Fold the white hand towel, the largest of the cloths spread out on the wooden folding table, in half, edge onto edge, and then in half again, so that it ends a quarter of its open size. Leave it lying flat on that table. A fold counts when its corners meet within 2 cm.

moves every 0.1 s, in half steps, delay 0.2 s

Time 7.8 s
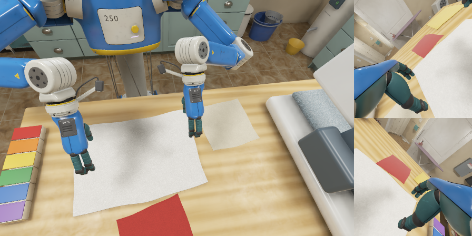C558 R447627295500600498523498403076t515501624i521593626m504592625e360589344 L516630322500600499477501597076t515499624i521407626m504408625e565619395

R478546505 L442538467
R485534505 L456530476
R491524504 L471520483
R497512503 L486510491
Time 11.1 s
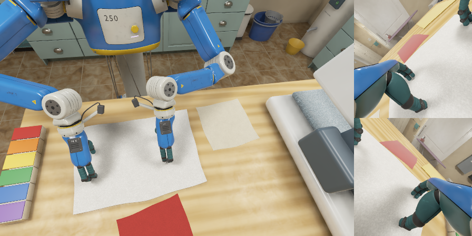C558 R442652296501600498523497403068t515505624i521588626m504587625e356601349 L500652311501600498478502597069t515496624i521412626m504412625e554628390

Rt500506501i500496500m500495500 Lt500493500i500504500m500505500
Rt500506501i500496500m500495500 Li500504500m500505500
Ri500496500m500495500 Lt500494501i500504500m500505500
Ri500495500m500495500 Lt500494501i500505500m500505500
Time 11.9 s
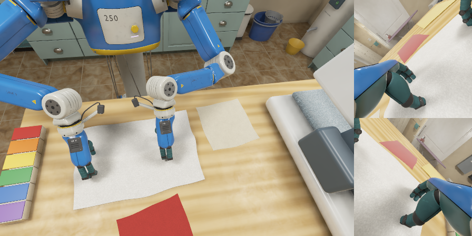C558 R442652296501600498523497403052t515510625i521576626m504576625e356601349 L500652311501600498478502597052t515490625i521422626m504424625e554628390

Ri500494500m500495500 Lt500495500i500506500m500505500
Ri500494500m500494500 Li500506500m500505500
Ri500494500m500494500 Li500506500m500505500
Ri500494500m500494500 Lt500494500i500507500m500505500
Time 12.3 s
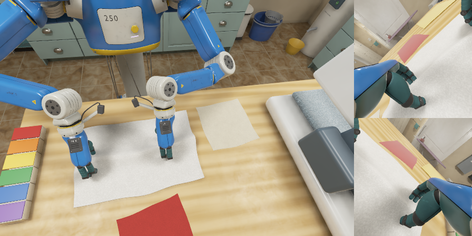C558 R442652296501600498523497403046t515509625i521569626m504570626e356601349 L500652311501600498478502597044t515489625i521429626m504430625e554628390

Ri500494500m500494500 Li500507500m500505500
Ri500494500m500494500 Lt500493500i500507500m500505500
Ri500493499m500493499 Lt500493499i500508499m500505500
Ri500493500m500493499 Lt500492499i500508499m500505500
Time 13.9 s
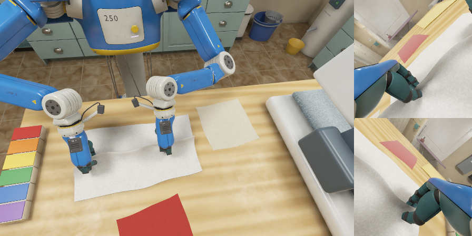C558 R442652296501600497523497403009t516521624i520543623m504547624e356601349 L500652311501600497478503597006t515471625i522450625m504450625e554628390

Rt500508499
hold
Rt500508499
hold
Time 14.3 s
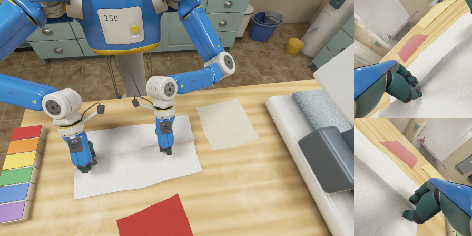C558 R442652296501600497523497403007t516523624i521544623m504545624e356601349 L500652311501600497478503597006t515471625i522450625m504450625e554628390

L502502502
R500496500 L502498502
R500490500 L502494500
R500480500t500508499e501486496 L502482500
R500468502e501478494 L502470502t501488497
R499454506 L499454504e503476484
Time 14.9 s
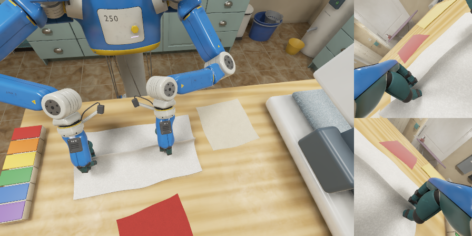C558 R442651296501600498523497403006t516524624i521544623m504546624e356600348 L500651311501600498478502597005t515470625i522450625m504450625e554628390

R499440506502500500500 L501440506
R498420508 L501418506502498500500
R498408510 L500408510
R495398513502500502500t500507498 L497398512
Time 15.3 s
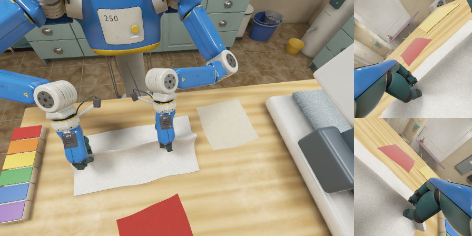C558 R442642296501600498523498403006t516524624i521545623m504546624e355595348 L500642311501600497478503597005t515470625i522450625m504450625e554624388

R494400517 L499402516502500500500e499450467
R494412519502498500500 L498410518e510434472
R494426519 L500424518502500500500e523424480
R495444515t500507499 L501444515e523430489
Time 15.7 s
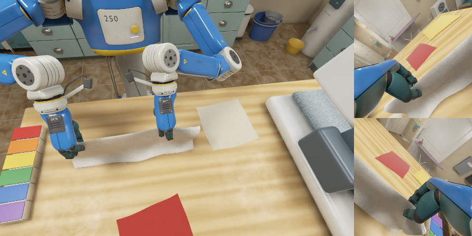C558 R441623299500600499523499403006t516524624i521545623m504545624e355587347 L499623313500600499477501597005t515470625i522451625m504450625e554616382

R495460513 L502460511e518446494
R498478508 L503478507e511470498
hold
hold
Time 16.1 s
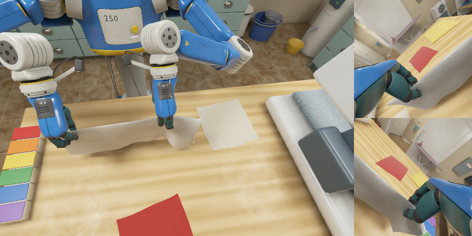C558 R440613301501600499524499403006t516525624i521545624m504545624e354581348 L499613316500600499477501597005t515470625i522450625m504450625e558603379

hold
R498500502
hold
hold
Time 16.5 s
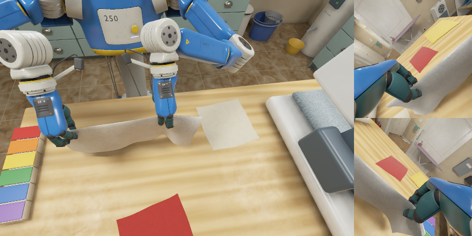C558 R440613301501600500523499403006t516525624i521545624m504545624e354580348 L499613316500600500477500597005t515470625i522450625m504450625e558601378

hold
hold
hold
hold
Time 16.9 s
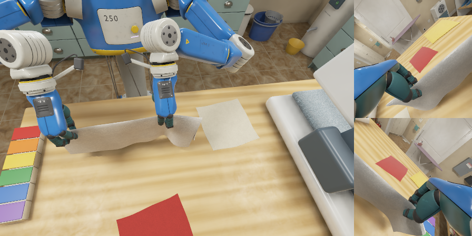C558 R440613302501600500524499403006t516525624i521545624m504545624e354580348 L499612316500600500477500597005t515470625i522450625m504450625e558601378

hold
hold
hold
hold
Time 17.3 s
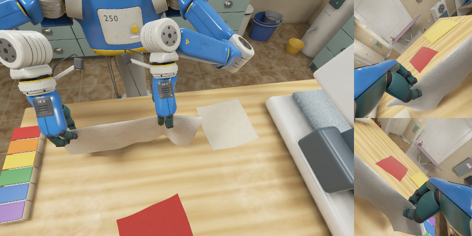C558 R440613302501600500524499403006t516525624i521545624m504545624e354580348 L499612316500600500477500597005t515470625i522450625m504450625e558601378

hold
hold
hold
hold
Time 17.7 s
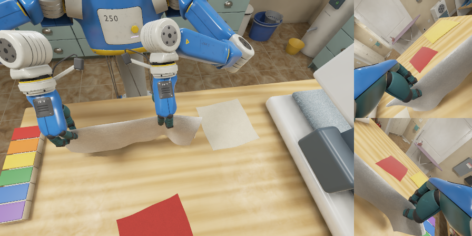C558 R440613302501600500524499403006t516525624i521545624m504545624e354580348 L499612316500600500477500597005t515470625i522450625m504450625e558601378

hold
hold
hold
hold
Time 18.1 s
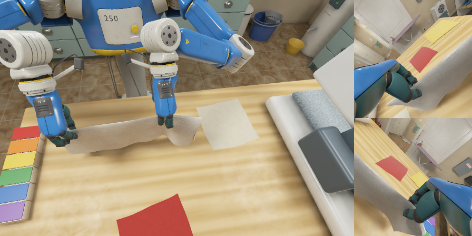C558 R440613302501600500524499403006t516525624i521545624m504545624e354580348 L499612316500600500477500597005t515470625i522450625m504450625e558601378

hold
hold
hold
hold
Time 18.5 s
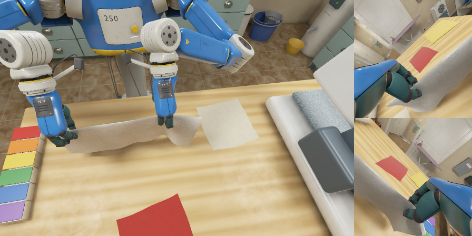C558 R440613302501600500524499403006t516525624i521545624m504545624e354580348 L499612316500600500477500597005t515470625i522450625m504450625e558601378

hold
hold
hold
hold
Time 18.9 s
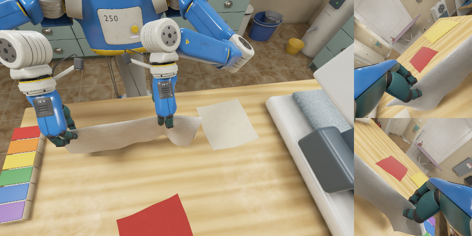C558 R440613302501600500524499403006t516525624i521545624m504545624e354580348 L499612316500600500477500597005t515470625i522450625m504450625e558601378

hold
hold
hold
hold
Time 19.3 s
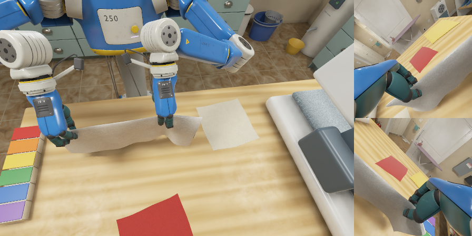C558 R440613302501600500524499403006t516525624i521545624m504545624e354580348 L499613316500600500477500597005t515470625i522450625m504450625e558601378

hold
hold
hold
hold
hold
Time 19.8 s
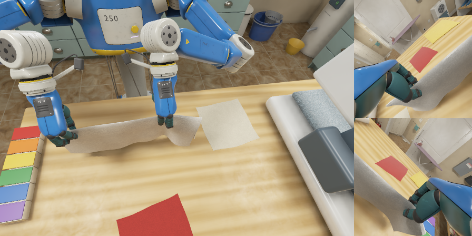C558 R440613302501600500524499403006t516525624i521545624m504545624e354580348 L499613316500600500477500597005t515470625i522450625m504450625e558601378

R498498500500492500500 L499498504498506500500e511488505
R498498498500484500500 L492498507496516499500e522480511
R499498496500474500500 L484498509492526498500e522484513
R497498495500466502500 L475498511488534499500
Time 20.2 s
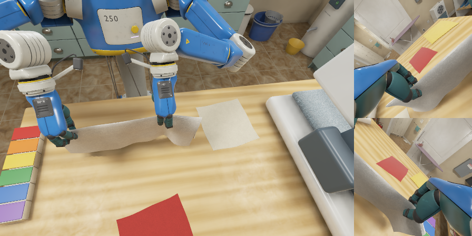C558 R440613301501600500528500404006t516525624i521545624m504545624e353581348 L498612316500600498481502598005t515470625i522450625m504450625e560599379

R499498494500462500500 L471498512485538501500
R501496494500460500500 L467498511487540501500
R503496495500460500500 L467496509487540501500e507524514
R505496497500460500500 L465496509487540503500e501530513
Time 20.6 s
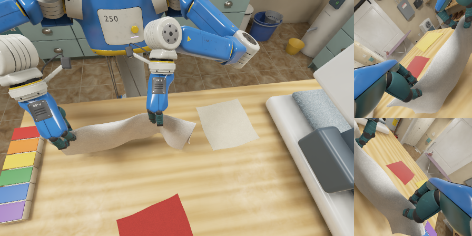C558 R439613300500600500548500412005t517525624i521545624m504545624e351581350 L493612317500600491503509600005t516470625i522450625m504450625e562599381

R507496497500460500500 L463496508487540503500
R506496499500460498500 L463498508487540505500
R508494500500462498500 L464496506489538506500
R508496500500462500500 L464496506488538508500
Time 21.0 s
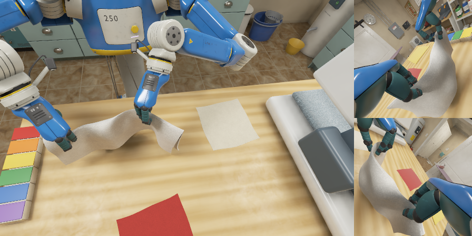C558 R440612299500600500570500429005t517525624i521545624m504545624e350582351 L486612318495598483530518594005t517470625i522450626m504450625e563604384

R510496500500460500500 L462496506488538508500
R510496500500460500500 L462498504488540508500
R510494500500462500500 L460498504490540508500
R512496503500462500500 L461498502490540510500
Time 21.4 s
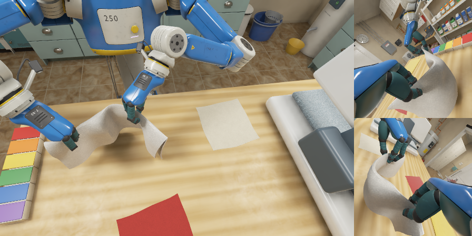C558 R442612298500600500588500453005t517525624i521545624m504545624e352584349 L477612318485596477555528579005t518469625i522450626m504450625e563608386

R512496503500460500500e520506486 L459496501490540510500
R513496505498460500500 L459496501492538510500
R515496505498460500500 L455498500492540510500
R517498506500460500500 L453498498493540513500
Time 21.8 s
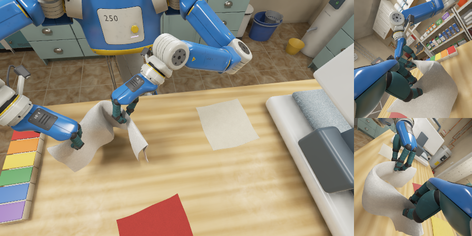C558 R444612298501600500597500475005t517525624i521545624m504545624e355586347 L469612318474594476570535562004t519469625i522449626m504450625e562610386

R517496506500462500500 L454498496493540513500
R519496506500462502500 L454498496495538511500
R519496508500466502500 L456498496495534511500
R517496508500470500500 L460496495495530511500
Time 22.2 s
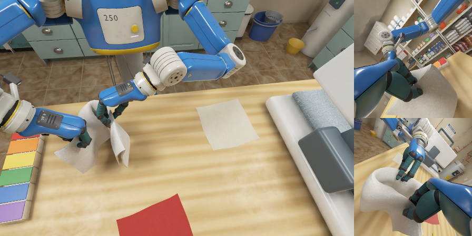C558 R448612299500600500600500505005t517525624i521545624m504545624e362588343 L458612317460590482582544537004t519469625i522449626m504450625e555614381

R513498507500478500500 L470496497496522509500
R513498507500484502500 L480498500497516505500
R517510508499492506500 L497512503499508504500
R525522510497496512500 L515526505499504504500
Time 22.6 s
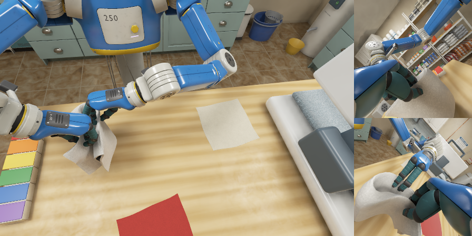C558 R450612300500600500598500522005t517525624i521545624m504545624e367588340 L451612316452587487584550522004t519469625i522449626m504450625e548616378

R536538512496500520500 L531542509499500506500
R548542513494500525500 L541546511498500508500
R554534514494500529500 L544540514498500508500
R554520514494500529500 L544526512496500507500
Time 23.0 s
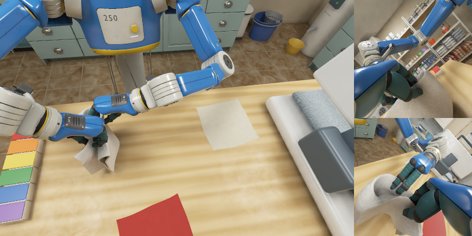C558 R455618301491600498597509523005t517525624i521545624m504545624e371589338 L454618316449585488583552520004t519469625i522449626m504450625e549620381

R554512516492500529500 L544520512496500507500
R552512516492500529500 L543520511498500508500
R552512516492500529500 L542518513498500508500
R550514513494500529500 L540518513498502508500
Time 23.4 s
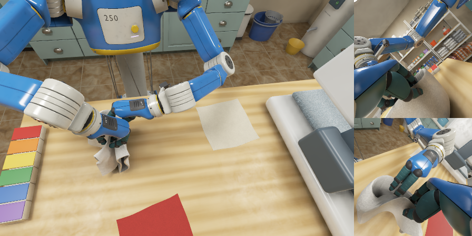C558 R465622303471595493593530523005t517525624i521544623m504545624e384586334 L463624318445582486580557519004t519469625i522449626m504450625e553627389

R552514514494500529500e586476492 L543518511498502508500
R552516514494500529500 L543520511498500508500
R550522513493500523500 L541526511499500506500
R548528515494500519500 L541534511499500506500
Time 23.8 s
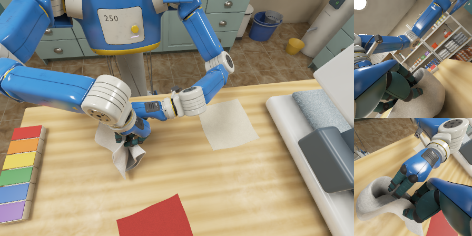C558 R475626306450586488583551521005t517525624i521544623m504545624e404581332 L472629321440578485576562518004t519469625i522449626m504450625e556633398

R546534514 L539540511
R546536512 L539542511
R544538512500500500500 L539540511
R543536511 L537540510
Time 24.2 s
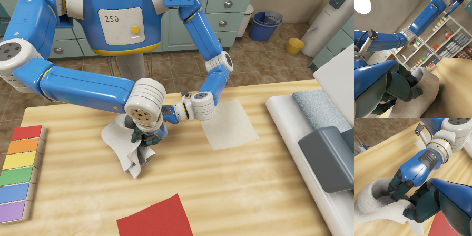C558 R485633308443581486579559519005t517525624i521544623m504545624e417583334 L481636323437576484574565518004t519469625i522449626m504450625e557638405

R541530511 L535536510
R539524511 L533530509
R530520511 L527524508e507498514
R525516510 L521518507
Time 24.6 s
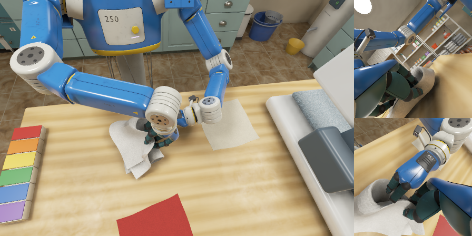C558 R493640310442581486578559519005t517525624i521544623m504545624e426586336 L488644325437576484574565518004t519469625i522449626m504450625e558640410

R519512506 L515514505
R513508505 L511510505
R507502504 L505504503
hold
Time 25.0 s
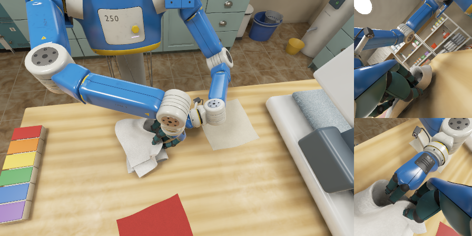C558 R498643311442581486578559519005t517525624i521544623m504545624e430587337 L492647326437576484574565518004t519469625i522449626m504451625e559640412

hold
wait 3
R495496503 L496498501
R493496503 L494498501
hold
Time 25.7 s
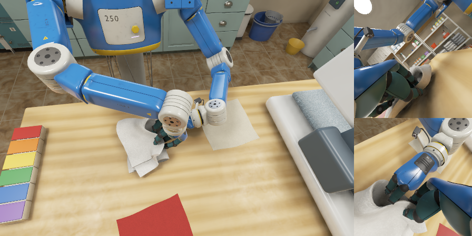C558 R499643312443581486578559519005t517525624i521544623m504545624e431587338 L493648326437576485574564518004t519469625i522449626m504451625e559640413

hold
R498498502
hold
Rt500514497i499492497m501496499 Lt497490497i498507497m500501499
Rt501523493i498487494m501493497 Lt496495499i499498500m500494501
Rt501526492i497486493m501493496 Lt496501499i500488500m500486500
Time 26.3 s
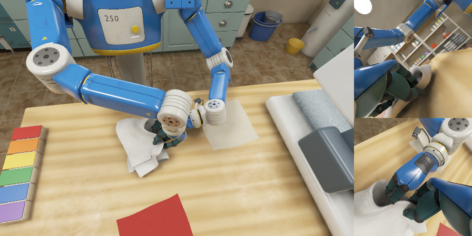C558 R498643312443581486578559519005t517525624i521544623m504545624e430588338 L492648326437576485574564518004t519469625i522449626m504451625e559640412

Rt501526491 Lt496504500i500485500m500486500
Li500486499m500487500
Ri498487493 Li500493499m500490500
Rt501526491 Li500498500m500492501
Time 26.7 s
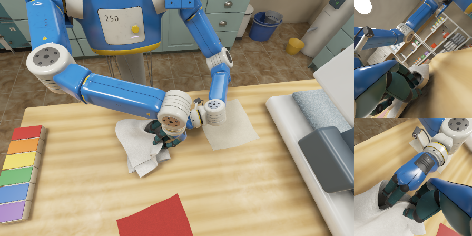C558 R498643312443581486578559519002t516525624i520542623m504543624e430587338 L492648326437577485574564518015t516470624i521440626m504440625e559640412

hold
L500494502m500497501
L503492503i500501500
L511486505m500500501
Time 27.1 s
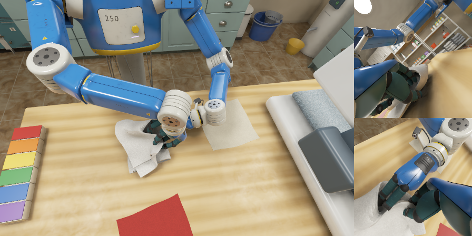C558 R498643312443581486578559519002t516526624i521542623m503543624e430587338 L492648326437577485574564518026t515473625i521433625m504431625e559640412

L519480506m500501500
R498498502t501526491 L531468509
R498502502 L544458512m500503500
R498508502 L556448514501498494500
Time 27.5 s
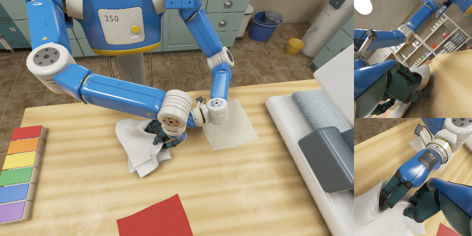C558 R498643312443581486578559519002t516526624i521543623m504543624e430587338 L494646326437576484574564518026t515473625i521434625m504430626e560639413

R498512502 L566444519503494486500m500502500
R498514502 L566444517505492479500
R497512503 L554452516508490475500
R497508503 L536466512507492479500
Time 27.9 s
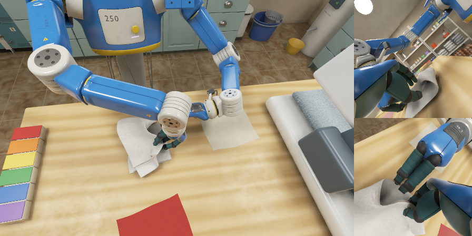C558 R498645312443581486578559519002t516526624i521543623m504543624e430588338 L505637329441579484577561520025t515473625i521434625m504433626e567634416

L515482505
hold
hold
hold
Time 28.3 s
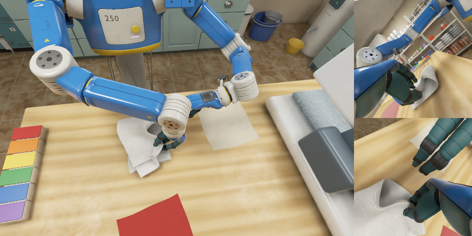C558 R498647312443581486578559519002t516526624i521543623m504543624e430590338 L514631331452587485583550526025t515473625i521434625m504433626e574625418

hold
Rt501525492i498487493
Rt500520495i499496498m501501499
R500496502t499508499i500514503m499515502
R503492503t499500500i500521502m500521501
R511484505t499496500i500522500m501517500
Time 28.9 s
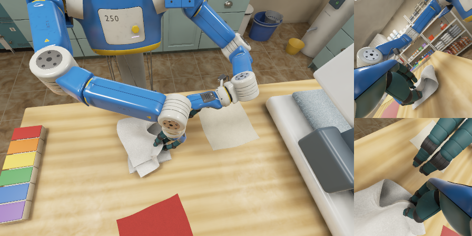C558 R498647312443581486578559519003t516526624i521544623m504544624e430590338 L514631331452587485583550526025t515473625i521434625m504433626e574625418

R515474505500500498500t499494501m501513500
R518452500503504486500i500506500m501506500
R512430492504506472500
R493414484505508466500e445474480
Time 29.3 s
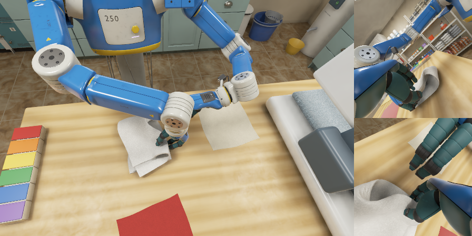C558 R500645312443581486579559519026t515526624i521567625m504566625e432588339 L514631331452587485582550526025t515473625i521434625m504433626e574625418

R467410481506508464500e424478475
R438420474506508464500e399490476
R413438468506508464500
R396462463506508464500t500501500
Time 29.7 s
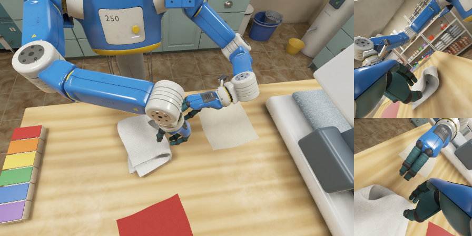C558 R501630310460591492590541517029t515525625i521568625m505569625e422584335 L514631331452587485582550526025t515473625i521434625m504433626e574625418

R386478460506508464500
R382496462506506464500
R383504462505506466500
R385514462503508466500e390546535
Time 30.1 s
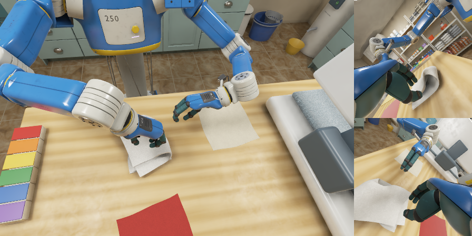C558 R483622302483599497598517513028t515525625i521568625m505569625e396588333 L514631331452587485582550526025t515473625i521434625m504433626e574625418

R391518464503508466500e401544542
R399520465501508466500e417544543
R410520470501506466500e436546541
R431516477502506474500e456536533
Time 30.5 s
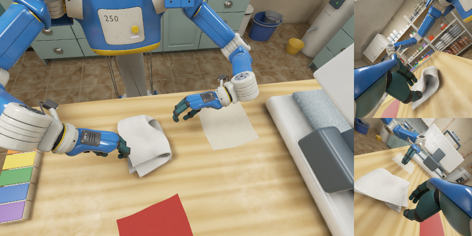C558 R462624294507600500599493508028t515526625i521568625m505569625e373597339 L514631331452587485582550526025t515473625i521434625m504433626e574625418

R452512485502504482500
R475504492
hold
R502496502500500500500
